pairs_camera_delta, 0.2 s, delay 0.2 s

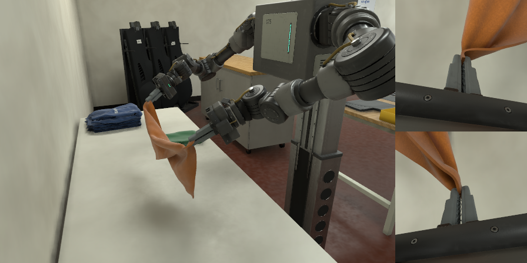R -210 -136 1209, -67 69 -28, -44 -66 -60, 4. L -11 24 793, -85 51 13, 52 78 35, 3. Base. Camera 1446, -2 -93 -36

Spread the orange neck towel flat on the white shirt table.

R: position x=+0 y=+0 z=+0 rotation rx=-0.1 ry=+0.1 rz=+0.0 grip=-1 | L: position x=+0 y=+0 z=+0 rotation rx=+0.1 ry=-0.1 rz=+0.0 grip=-3 | base forward=+0 left=+0 turn_left=+0.0
